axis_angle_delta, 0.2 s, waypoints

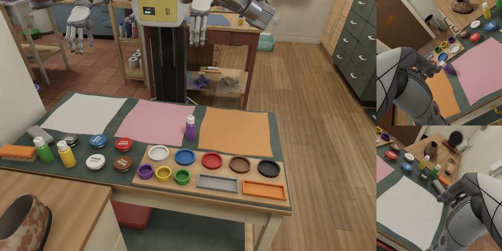R 623 -169 1011, 12 0 -99, 99 0 12, 89, tips 10 -2 133, 24 103 137, 6 104 135, -11 105 131. L 615 277 1072, 0 0 -100, -100 0 0, 104, tips 9 10 133, 25 -112 135, 7 -113 135, -11 -113 131. Base. Camera 1505 383 1376, -77 -12 -63, -15 99 0

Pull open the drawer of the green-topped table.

right position: -1.2 4.6 -2.4; rotation: 0.01 -0.99 -0.14 3.5; gripper: 8.0; thumb: 0.1 0.6 0.0; index: 0.0 -0.3 -0.2; middle: 0.0 -0.4 0.0; ring: 0.0 -0.5 0.0
left position: 0.0 0.0 0.0; rotation: -0.82 0.56 -0.06 0.1
base: 0.0 0.0 0.0
